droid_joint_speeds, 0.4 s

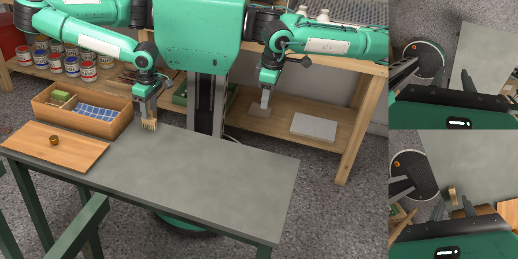R joints 107 34 -107 130 -84 76 16, 403 -98 74, 1 0 -100, 98 -22 1, 44. L joints 107 67 -87 133 107 -99 -30, 400 282 184, 1 0 -100, 99 -14 1, 41. Torso joints 518. Base. Camera 1366 280 831, -76 -17 -63, -24 97 2

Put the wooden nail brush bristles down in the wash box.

[-0.10, 0.01, -0.08, 0.01, -0.15, -0.05, -0.01, 0.60, 0.00, 0.00, 0.00, 0.00, 0.00, 0.00, 0.00, 0.63, 0.000, 0.000, 0.000, 0.000]
